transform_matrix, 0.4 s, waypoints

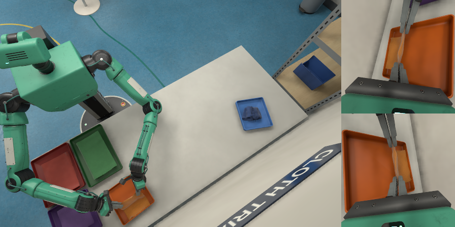R 780 -73 857, 46 50 -73, 83 5 56, 4. L 774 43 858, 53 -44 -73, -82 -6 -56, 3. Base. Camera 834 250 2015, -31 17 -94, 53 85 -1
right matrix: -0.319 0.827 0.463 0.780 0.863 0.051 0.503 -0.073 0.392 0.560 -0.730 0.857; gripper: 0.004
left matrix: -0.206 -0.823 0.529 0.774 -0.898 -0.056 -0.437 0.043 0.389 -0.565 -0.728 0.858; gripper: 0.003
base: 0.000 0.000 0.000

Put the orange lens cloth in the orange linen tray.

right matrix: -0.327 0.816 0.476 0.755 0.862 0.051 0.505 -0.075 0.388 0.576 -0.720 0.840; gripper: 0.003
left matrix: -0.211 -0.817 0.537 0.749 -0.899 -0.053 -0.435 0.043 0.384 -0.574 -0.723 0.839; gripper: 0.000
